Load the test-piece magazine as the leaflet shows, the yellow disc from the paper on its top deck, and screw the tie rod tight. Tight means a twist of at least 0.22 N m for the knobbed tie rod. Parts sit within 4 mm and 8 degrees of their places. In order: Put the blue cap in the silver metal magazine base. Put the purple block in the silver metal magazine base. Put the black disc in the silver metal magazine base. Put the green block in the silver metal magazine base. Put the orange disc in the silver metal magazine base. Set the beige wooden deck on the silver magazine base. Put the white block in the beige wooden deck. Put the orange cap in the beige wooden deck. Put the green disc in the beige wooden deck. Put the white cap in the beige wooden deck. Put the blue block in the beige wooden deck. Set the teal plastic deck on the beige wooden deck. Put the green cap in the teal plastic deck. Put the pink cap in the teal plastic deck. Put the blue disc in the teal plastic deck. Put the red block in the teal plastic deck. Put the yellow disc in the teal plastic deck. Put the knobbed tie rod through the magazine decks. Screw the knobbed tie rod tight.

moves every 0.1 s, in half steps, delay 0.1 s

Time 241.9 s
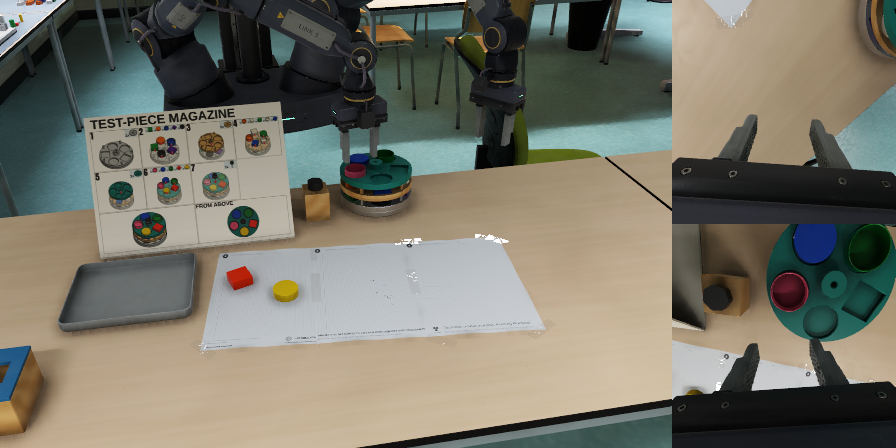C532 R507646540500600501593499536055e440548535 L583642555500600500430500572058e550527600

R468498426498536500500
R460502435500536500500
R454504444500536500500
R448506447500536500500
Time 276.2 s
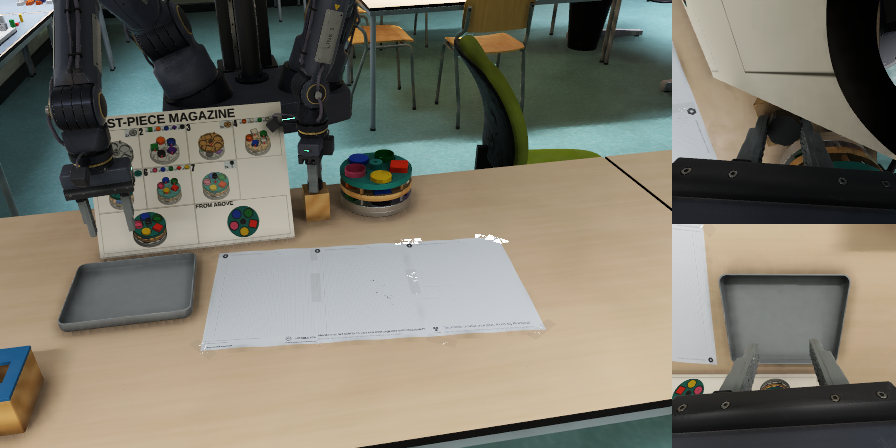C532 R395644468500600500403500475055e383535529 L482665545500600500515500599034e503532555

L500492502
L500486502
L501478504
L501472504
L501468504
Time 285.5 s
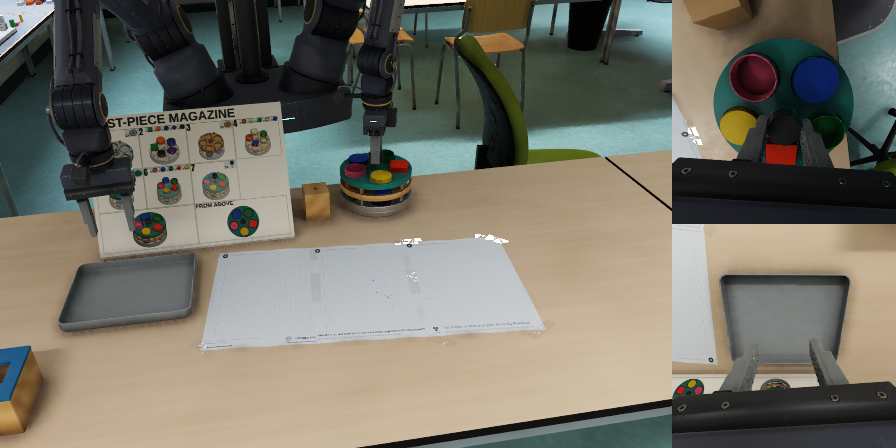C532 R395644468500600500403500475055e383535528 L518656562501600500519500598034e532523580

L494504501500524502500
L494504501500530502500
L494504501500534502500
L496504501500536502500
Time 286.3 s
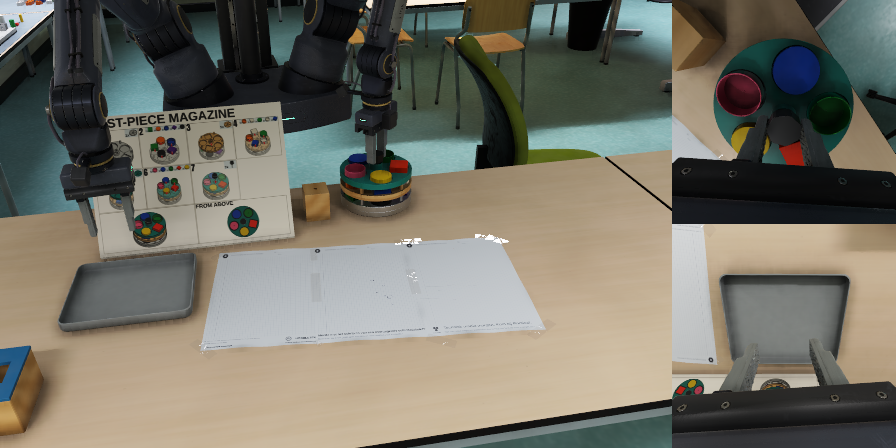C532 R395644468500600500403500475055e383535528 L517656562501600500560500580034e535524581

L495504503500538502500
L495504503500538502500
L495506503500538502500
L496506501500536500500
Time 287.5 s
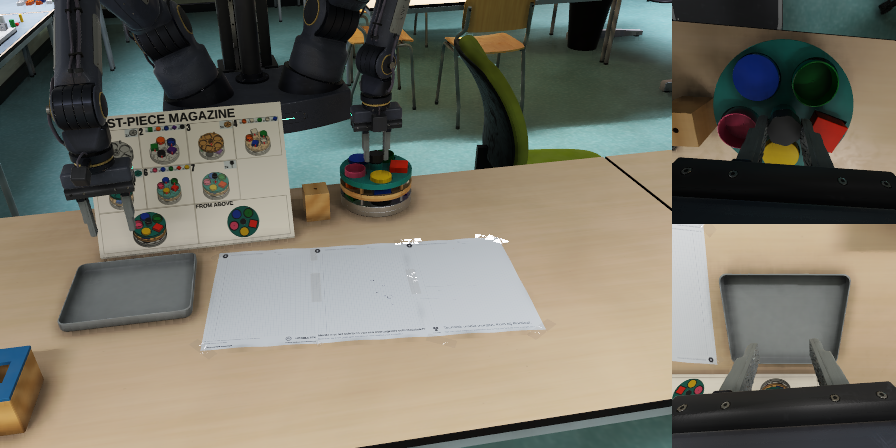C532 R395644468500600500403500475055e383535528 L517656562501600500599499515034e539526583

L497504504500536500500
L497504504500536500500
L497504504500536500500
L497504504500534500500
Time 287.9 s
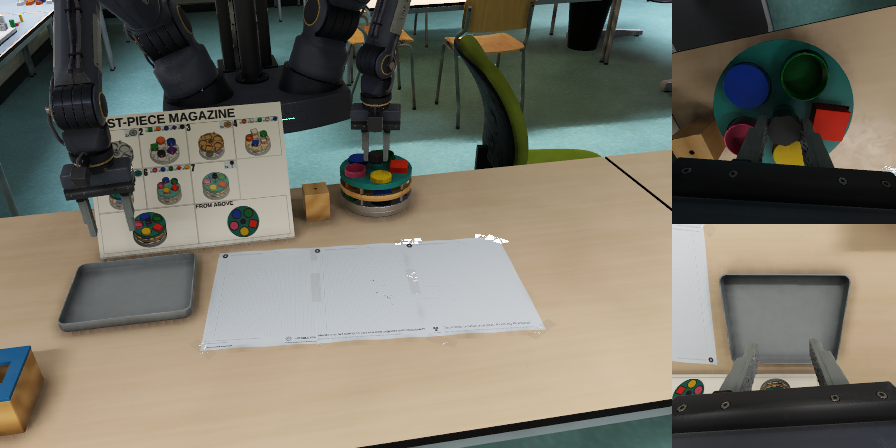C532 R395644468500600500403500475055e383535528 L517656562500600500599500486034e540526584

L497504504500528500500
L499504504500522500500
L499504504500516500500
L499504504502512500500
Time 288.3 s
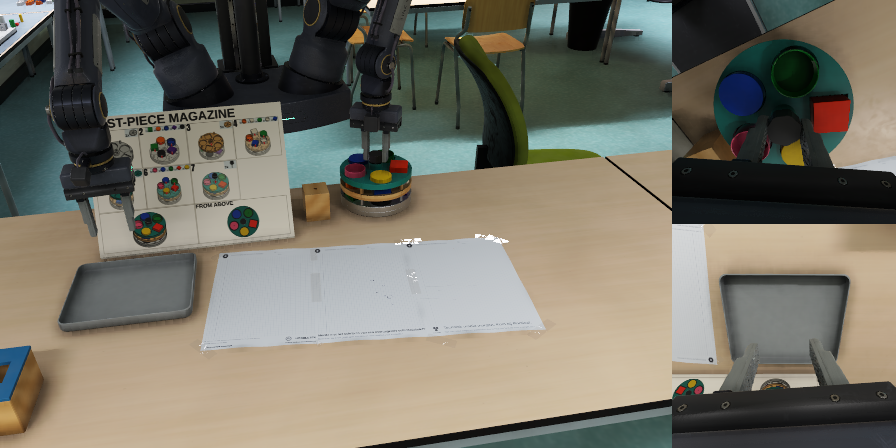C532 R395644468500600500403500475055e383535528 L517656562500600499595500467034e541526584

hold
L499504504500502500500
hold
hold
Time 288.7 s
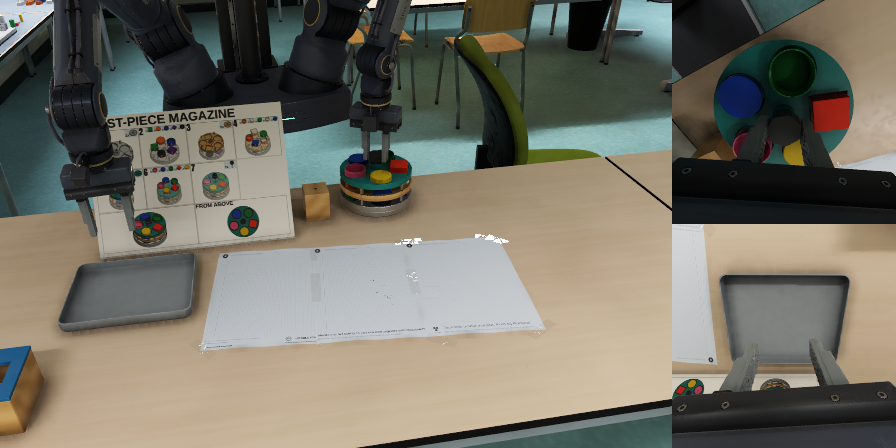C532 R395644468500600500403500475055e383535528 L517656562500600500593500464034e541527584

L499504504500500500514
L499502504500500500511
hold
hold
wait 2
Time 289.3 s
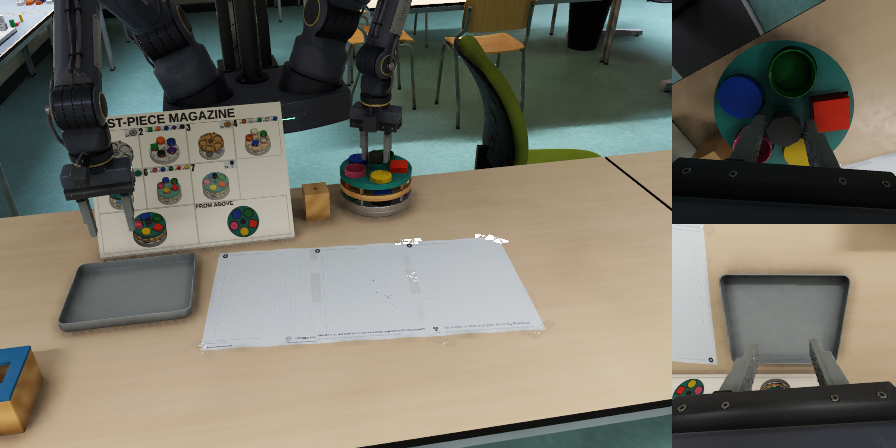C532 R395644468500600500403500475055e383535529 L517656562500600500593500464045e541527584

L500498502500498500500
L500498502500486500500
L500500502500468500500
L500500502500448500500
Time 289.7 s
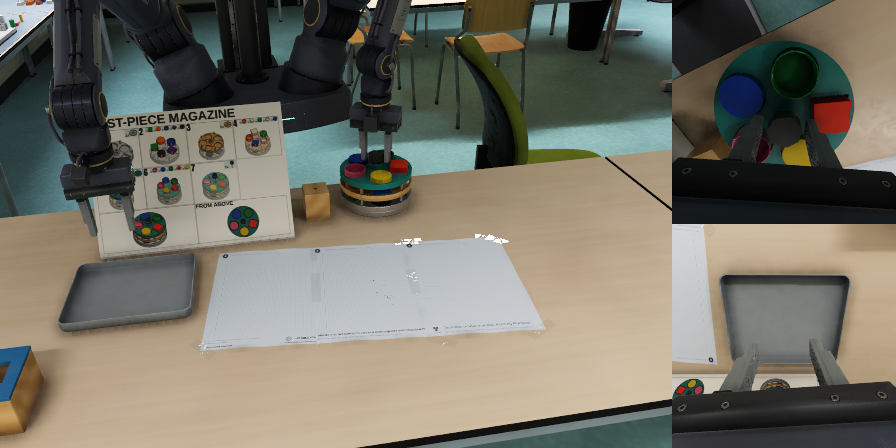C532 R395644468500600500403500475055e383535529 L517656562500600500596500471045e541527584

L500500502500432500500
L500500502500416500500
L500500502500406500500
L500500502500400500500
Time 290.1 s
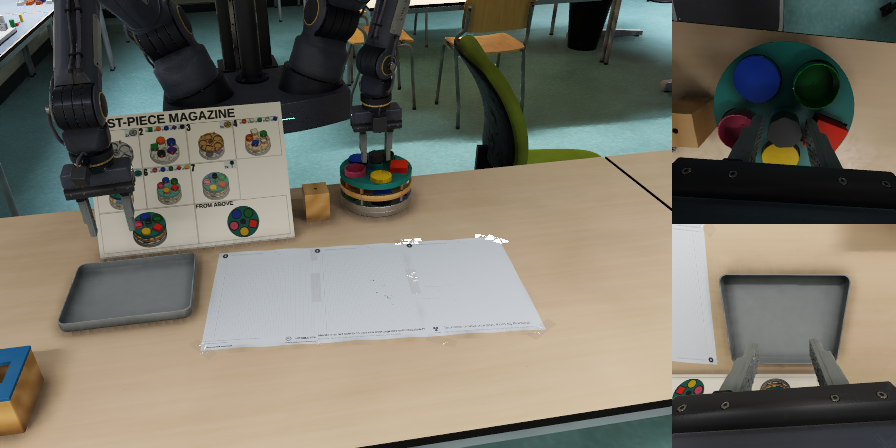C532 R395644468500600500403500475055e383535529 L517657562500600500597500525045e539526583

L500500502500398500500
L500500502500396500500
L500498502500396500500
L500498502500398500500
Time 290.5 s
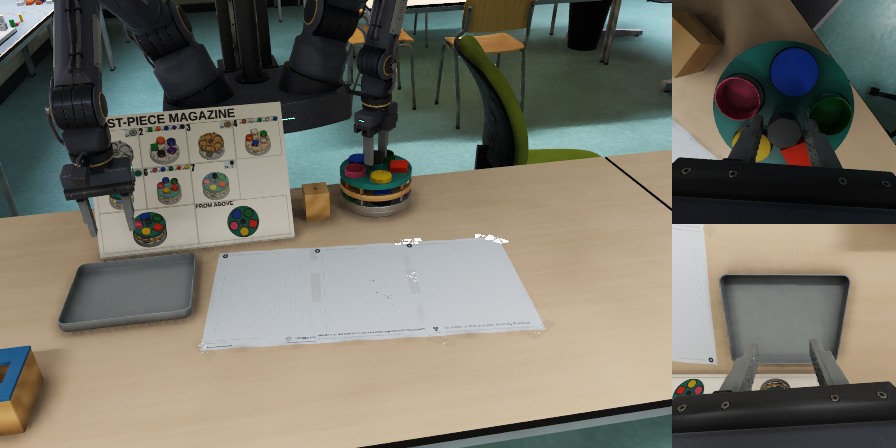C532 R395644468500600500403500475055e383535529 L517657562500600500553500585045e535524581

L499498504500400498500
L499500504500398498500
L500500502500398500500
L500500502500398500500
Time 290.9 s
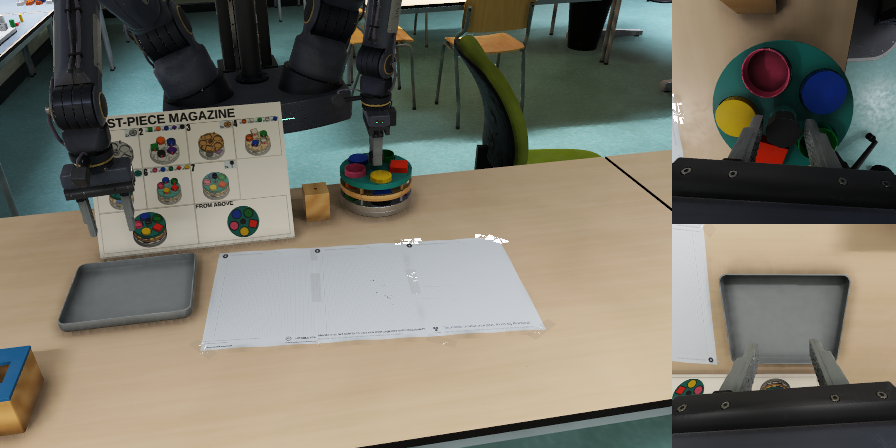C532 R395644468500600500403500475055e383535529 L517656563500600500480500598045e528522578

L500500502500400500500
L500500502500398500500
L500500502500400500500
L500500502500400500500
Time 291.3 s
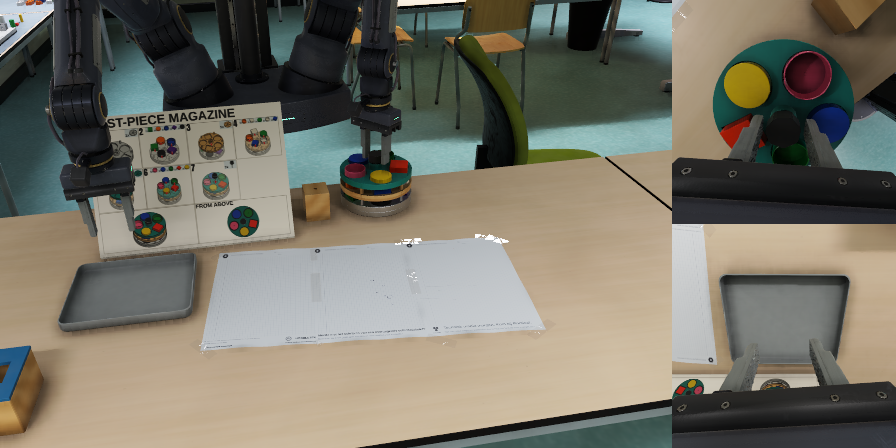C532 R395644468500600500403500475055e383535529 L517656563500600500418500557045e522521574

L498500500500400500500
L500500500500398500500
L500498502500400500500
L500498502500400500500
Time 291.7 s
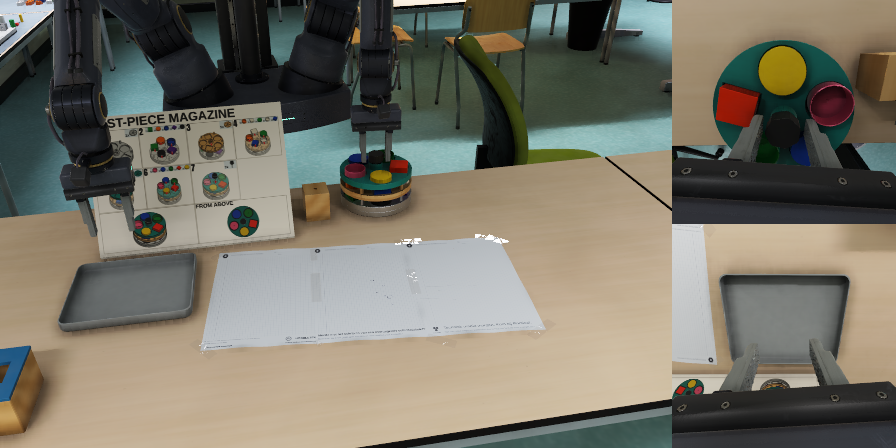C532 R395644468500600500403500475055e383535529 L517657563500600500401500484045e518520572

L500500502500400500500
L502500502500400500500
L500498502500400500500
L500498502500398500500
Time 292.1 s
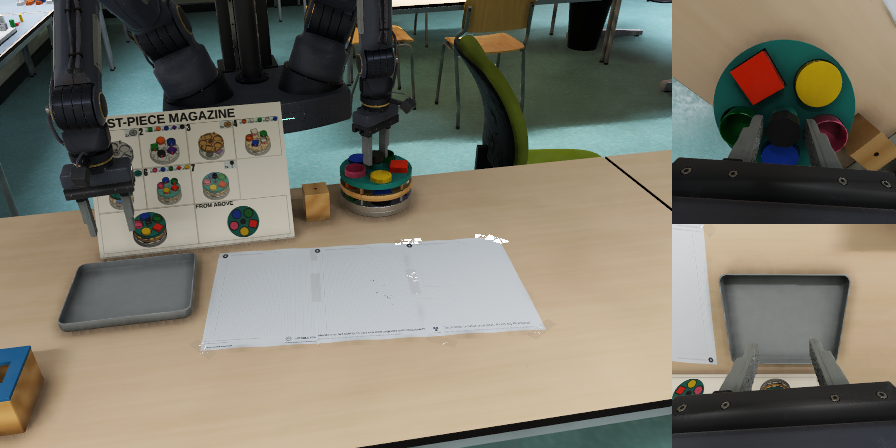C532 R395644468500600500403500475055e383535529 L517657563500600501439500421045e515520571

L500500502500402500500
L500500502500412500500
L500498500500422500500
L500498500498440500500
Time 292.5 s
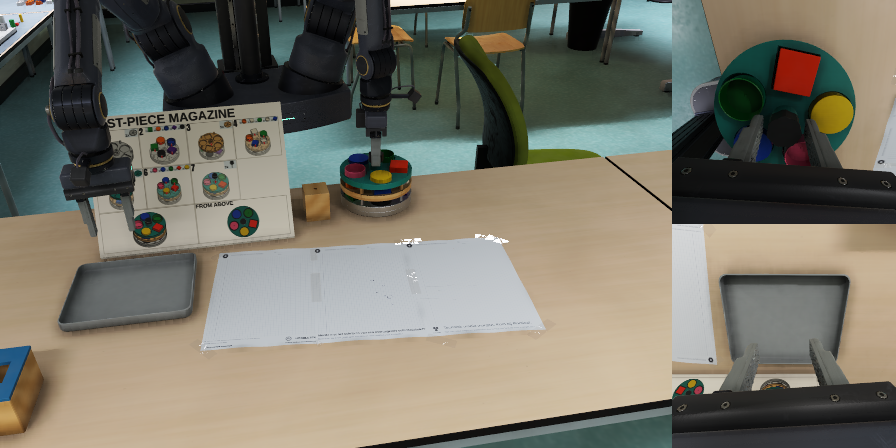C532 R395644468500600500403500475055e383535529 L517657563500600501505501400045e512520570

L502500502498460500500
L501500504500480500500
hold
L500498502500500500500
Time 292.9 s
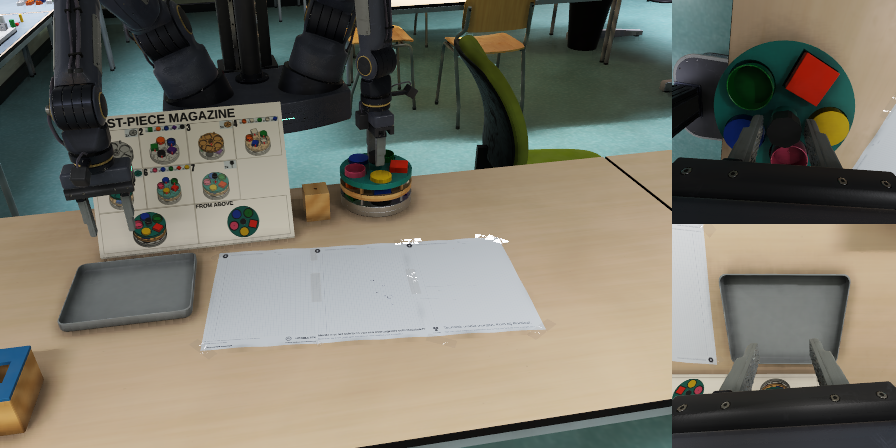C532 R395644468500600500403500475055e383535529 L517657563500600500530500405045e511520569

hold
L500498502500500500495
hold
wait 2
L500500502500500500495
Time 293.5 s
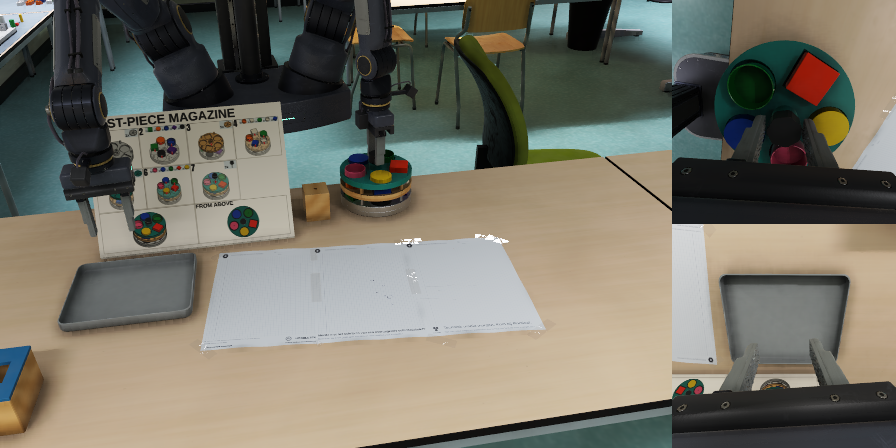C532 R395644468500600500403500475055e383535529 L517656563500600500530500405040e510520569

hold
L500500502500500500495
hold
L500500502500504500495
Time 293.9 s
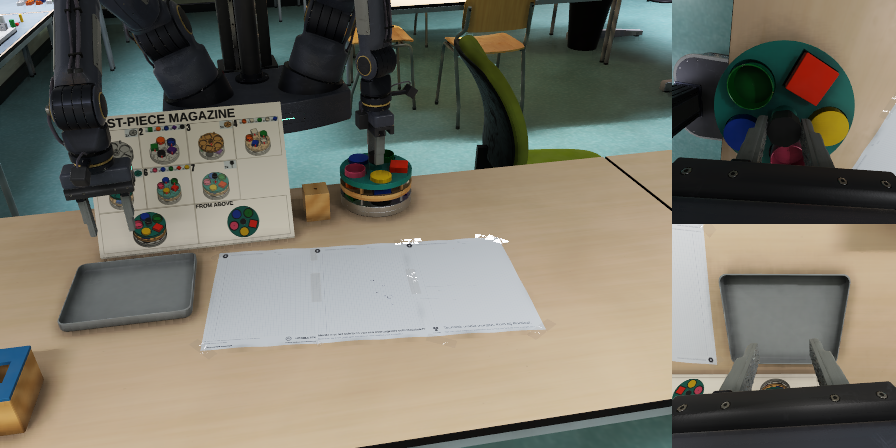C532 R395644468500600500403500475055e383535529 L517656563500600500530500405034e510520569

L500502502500516500500
L500502500500530500500
L498502500500548500500
L498504500500564500500
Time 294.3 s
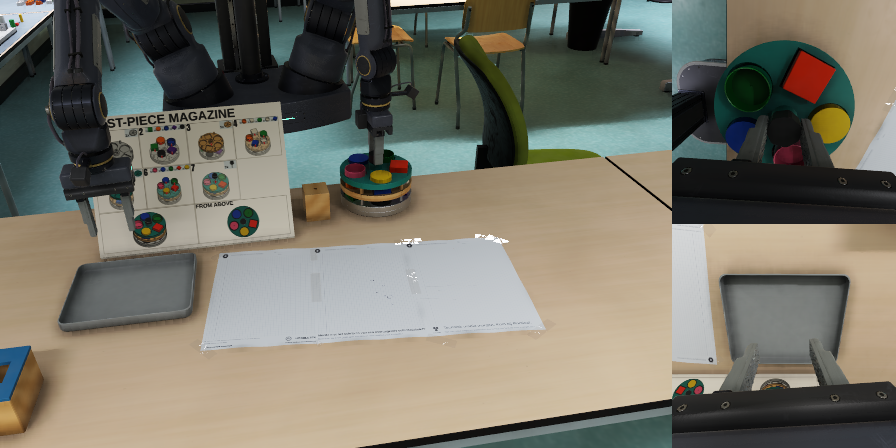C532 R395644468500600500403500475055e383535528 L517656563500600500519500402034e511520569

L500504500500574500500
L500504500500576500500
L500504500500580500500
L500504500500580500500
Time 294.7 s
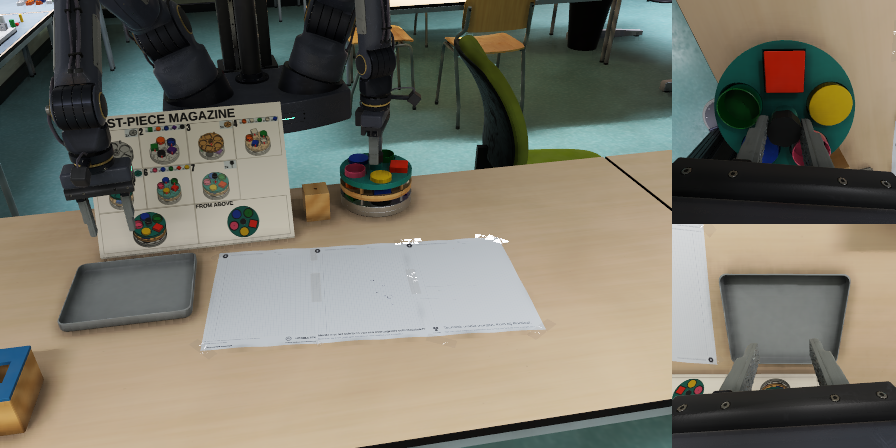C532 R395644468500600500403500475055e383535528 L517656563500600500469500405034e512520570

L500504500500582500500
L500504500500580500500
L500504500500578500500
L498504500500580500500
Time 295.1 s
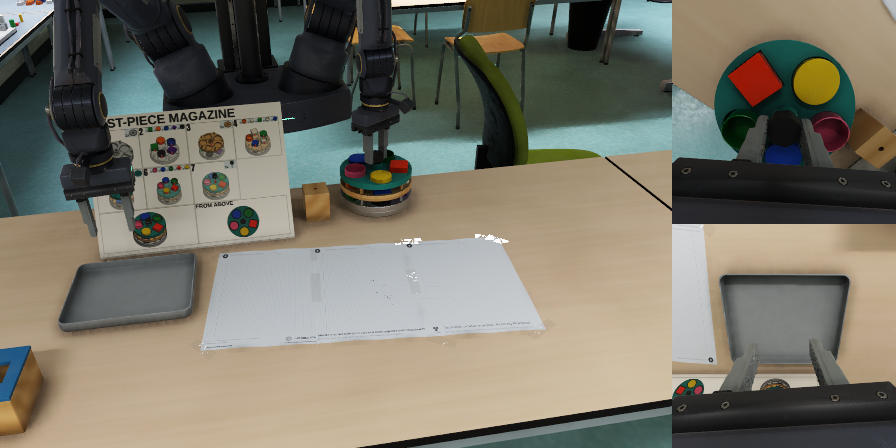C532 R395644468500600500403500475055e383535528 L517656563500600500422500438034e515520571

L498504500500582500500
L498504500500580500500
L498504500500576500500
L498502500500572500500
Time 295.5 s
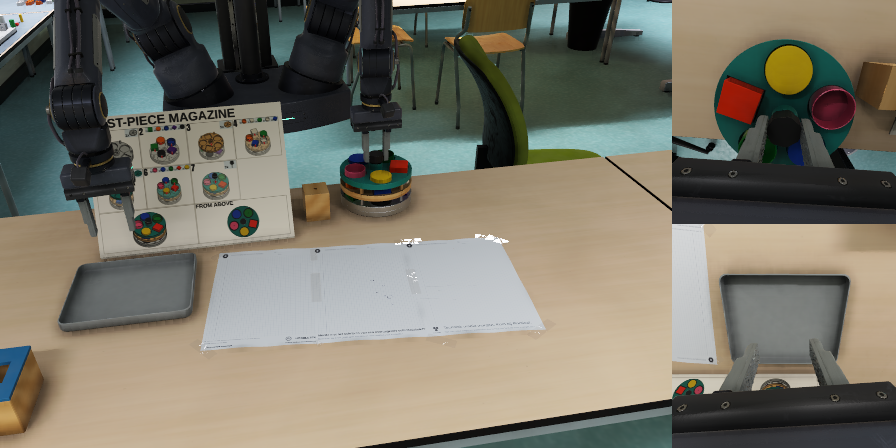C532 R395644468500600500403500475055e383535528 L517656563500600500401500484034e517520572

L498502500500556500500
L498502500500542500500
L498502500500524500500
hold
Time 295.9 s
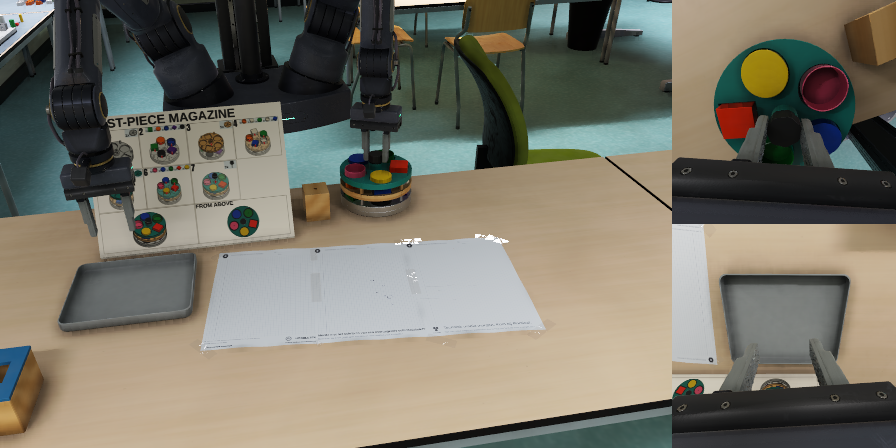C532 R395644468500600500403500475055e383535528 L517656563500600500406500533034e519520573

hold
L498504500500516500500
L500504500500532500500
L498504500500550500500e520506504
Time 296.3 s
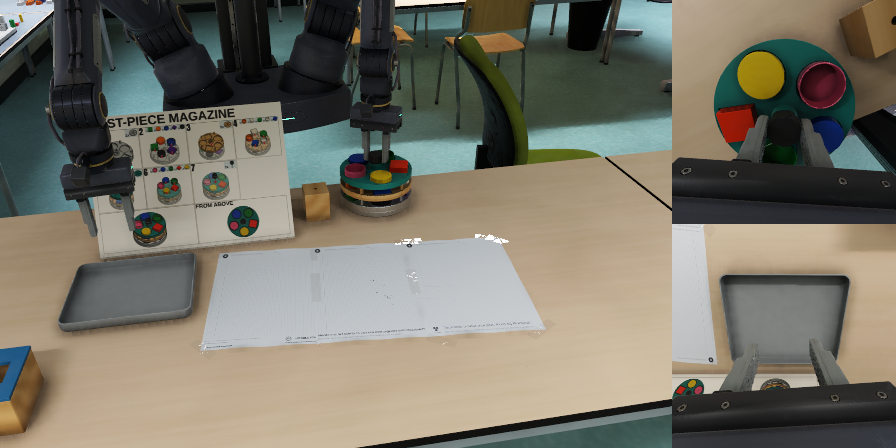C532 R395644468500600500403500475055e383535528 L517656563500600500407500537034e519520573

L498504500500566500500
L498504500500580502500
L498502500500588502500
L498502500500592500500
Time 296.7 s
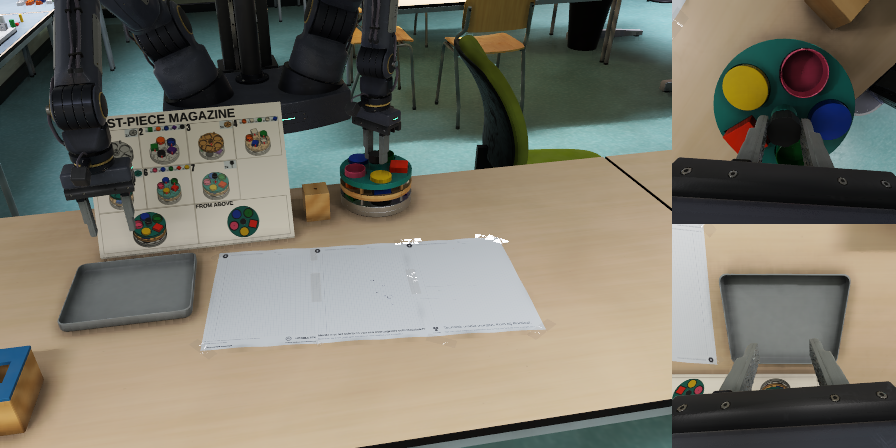C532 R395644468500600500403500475055e383535529 L517656563500600500435500576034e524521576

L498502500500592500500
L498502500500592502500
L498502500500592502500
L498502500500590502500
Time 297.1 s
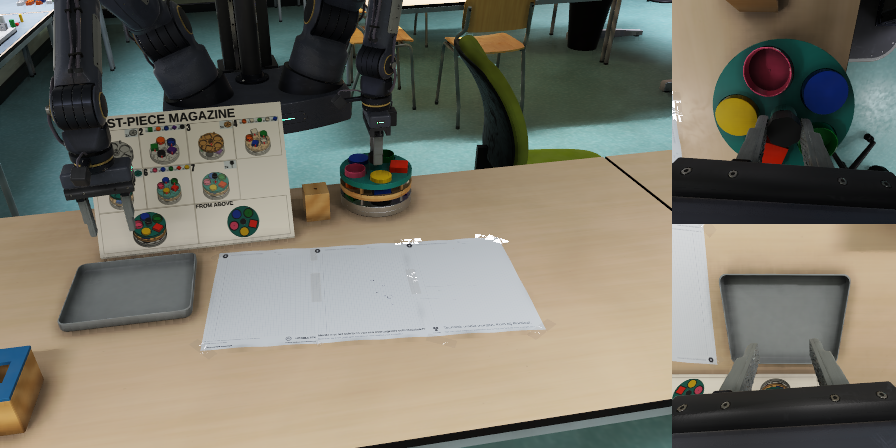C532 R395644468500600500403500475055e383535529 L517657562501600500496500600034e530523579

L498502500500592502500
L498502500500592500500
L498502502500590500500
L498502500500592502500
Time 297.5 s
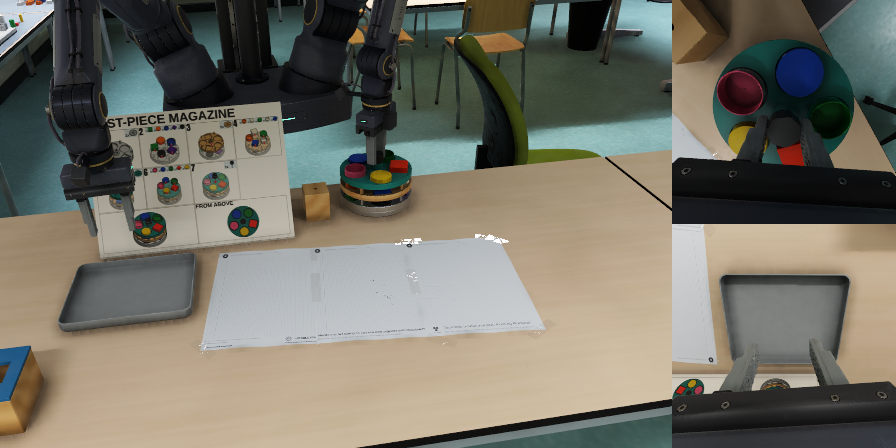C532 R395644468500600500403500475055e383535529 L517657562501600500558500581034e536524581

L498502500500590502500
L498502500500590500500
L498502500500590500500
L498502500500584500500
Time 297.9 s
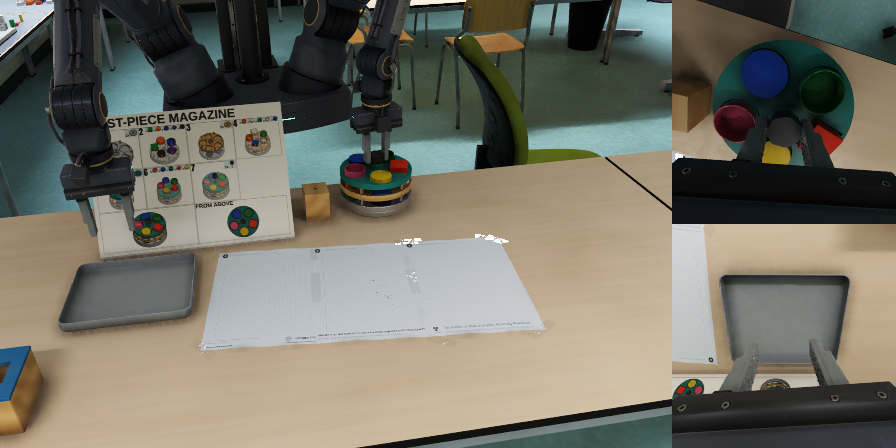C532 R395644468500600500403500475055e383535529 L517657562500600500596500527034e539526583

L500502500500576500500
L500502502500558502500
L500502502500542500500
L500502502500524500500
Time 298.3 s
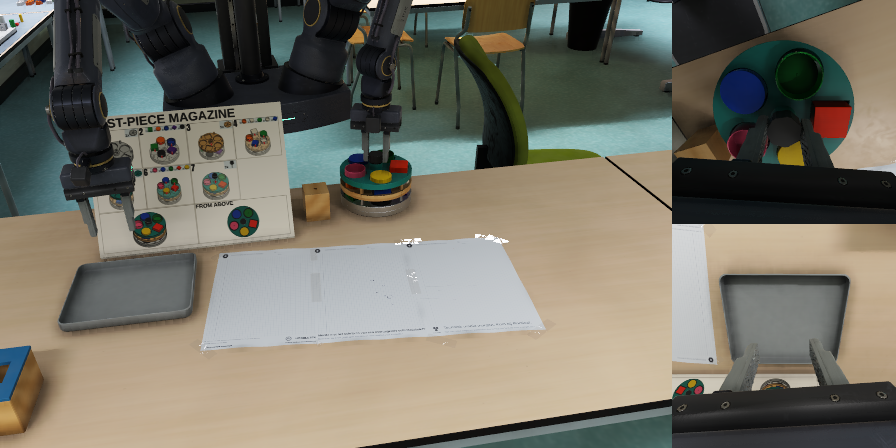C532 R395644468500600500403500475055e383535529 L517657562500600500596500474034e542527584

hold
hold
L500502502500500500515
L500500502500498500511
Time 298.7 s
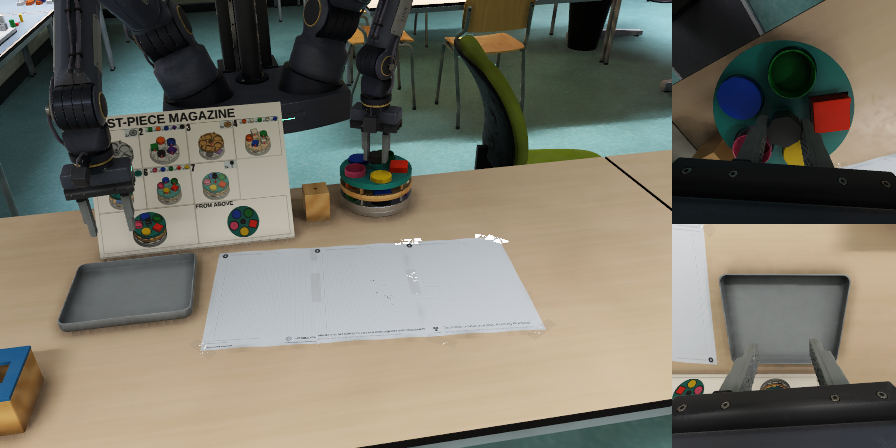C532 R395644468500600500403500475055e383535529 L517657562500600500593500464034e542527584

L500500502500486500500
L500500502500468500500
L500500502500450500500
L500500502500434500500
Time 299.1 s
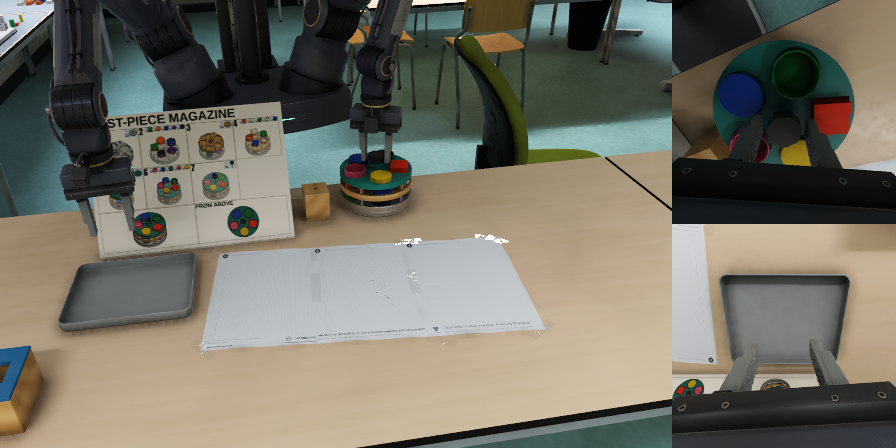C532 R395644468500600500403500475055e383535529 L517657562500600500597500474045e542527584

L498500502498418500500
L498500502498406500500
L500500502500404500500
L500500502500402500500
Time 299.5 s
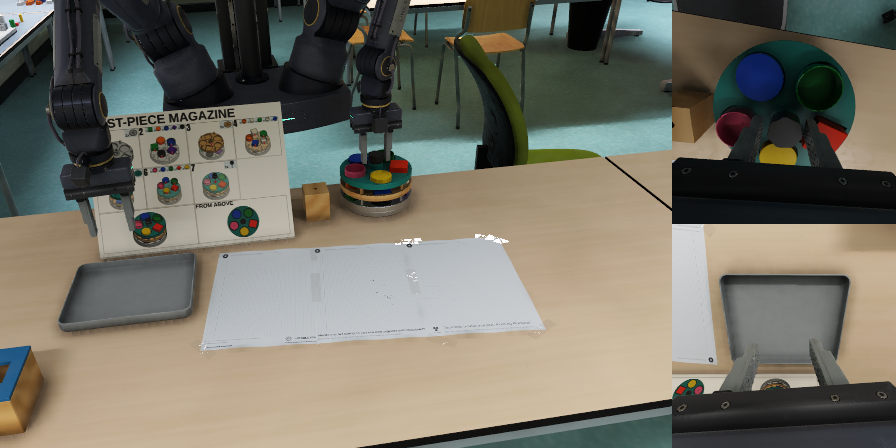C532 R395644468500600500403500475055e383535529 L517657562500600500595500531045e539526582

L500498502500402500500
L500498502500404500500
L500498502500400500500
L500500502500404500500
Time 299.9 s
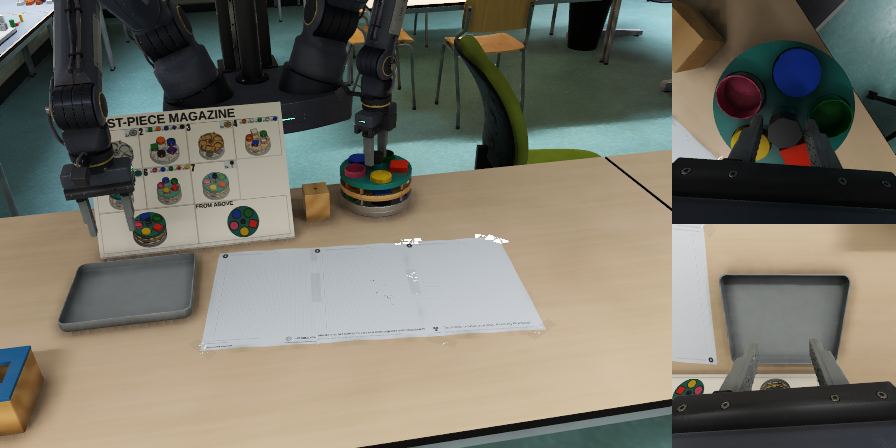C532 R395644468500600500403500475055e383535529 L517657562500600500557500582045e535524581

L500500502500402500500
L500500502500402500500
L500498502500400500500
L499498504500402500500
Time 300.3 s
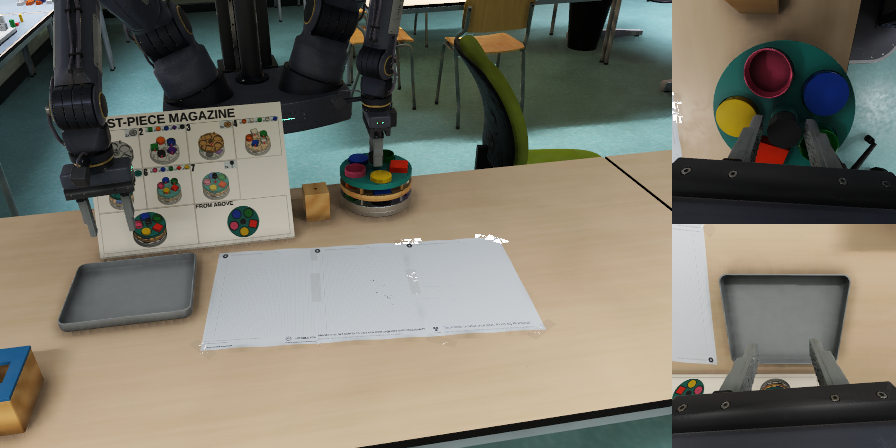C532 R395644468500600500403500475055e383535529 L517657562500600500479500598045e530523578

L500500502500404500500
L500500502500404500500
L500500502500404500500
L498500502500404500500
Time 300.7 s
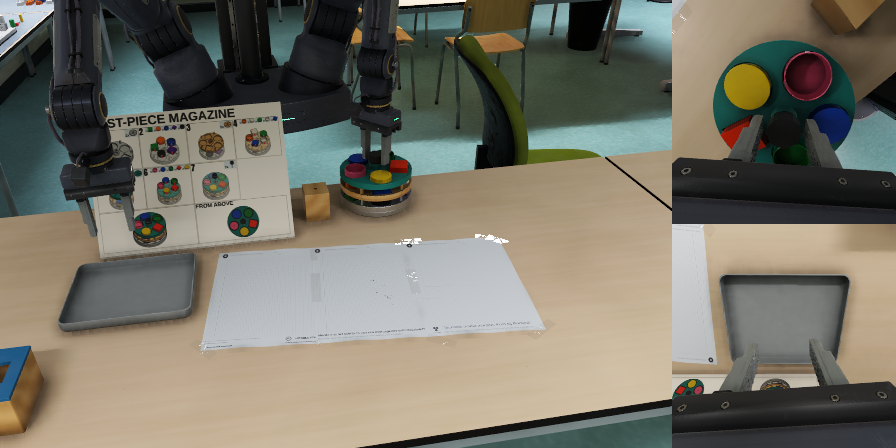C532 R395644468500600500403500475055e383535529 L517657562500600500419500558045e523521575

L500500502500402500500
L500500502500402500500
L500500502500402500500
L500498502500404500500
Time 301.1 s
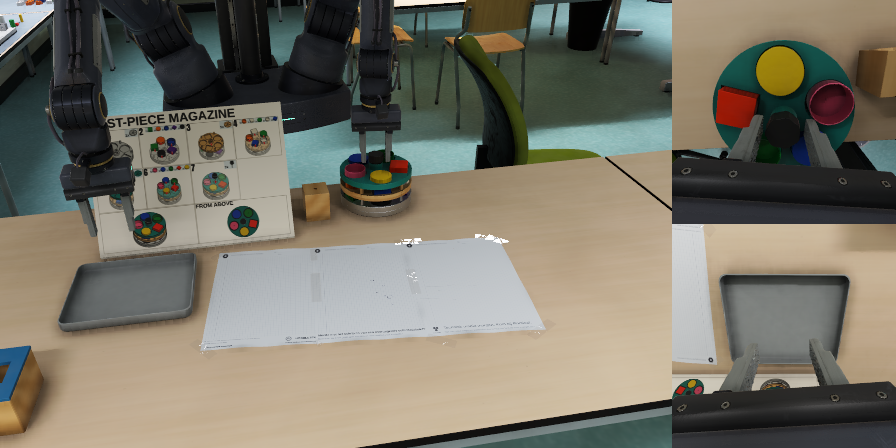C532 R395644468500600500403500475055e383535529 L517657563500600500401500489045e518521572

L502498502500402500500
L502498502500402500500
L502498502500404500500
L500500502500404500500
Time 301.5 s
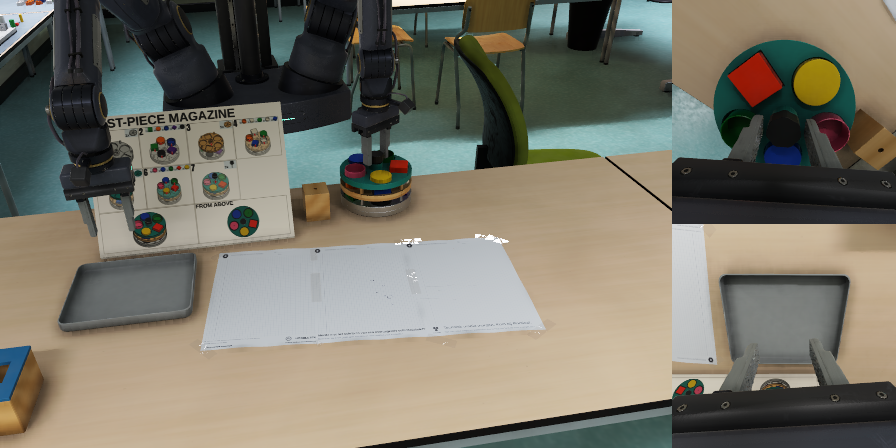C532 R395644468500600500403500475055e383535529 L517657563500600500433500425045e515520571

L498500502500402500500
L498500502500402500500
L500498502500404500500
L502498500498404500500
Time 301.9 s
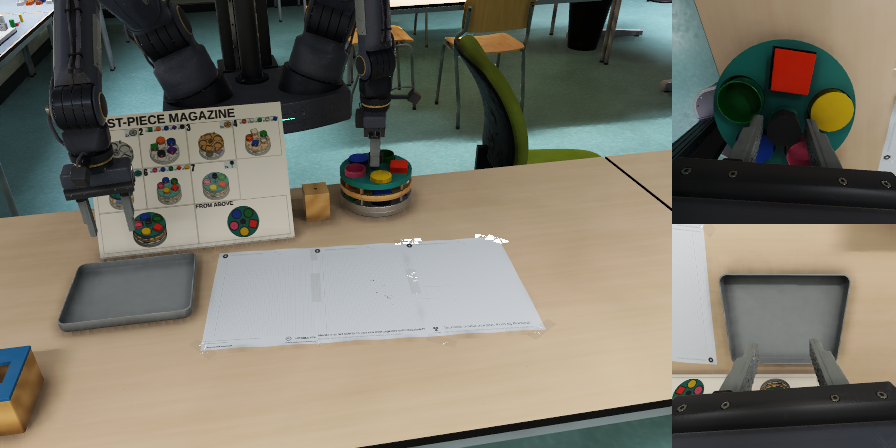C532 R395644468500600500403500475055e383535529 L517657563500600501500501400045e512521570

L500498500498404500500
L500500502500406500500
L500500502500416500500
L500498502500424500500
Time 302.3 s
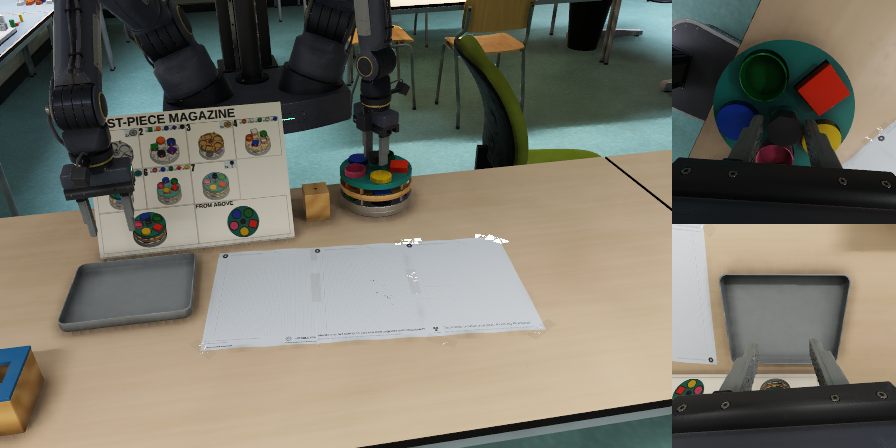C532 R395644468500600500403500475055e383535529 L517657562500600500566500425045e509521568

L500498502500444500500
L502500502500460500500
L502500502500478500500
hold
